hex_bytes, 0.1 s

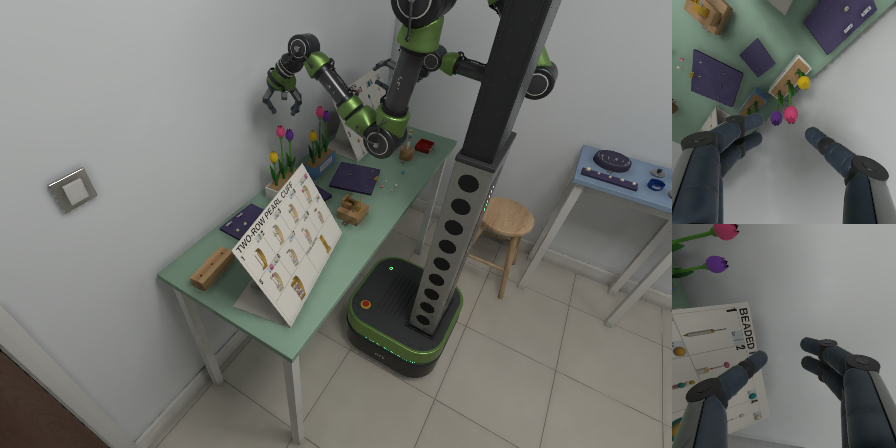R 184 598 1486, -84 18 52, -15 -98 9, 36, tips 0 -27 145, 12 26 147, -12 26 147. L -156 607 1197, -3 97 24, -99 0 -11, 46, tips 0 32 145, 12 -30 146, -12 -31 146. Base. Camera 983, 2 68 73, 100 -3 0

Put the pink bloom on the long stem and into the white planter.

800800800800800800B758008008008008008008008008008017F87EF800800800A32800800800800800800800800800800800800
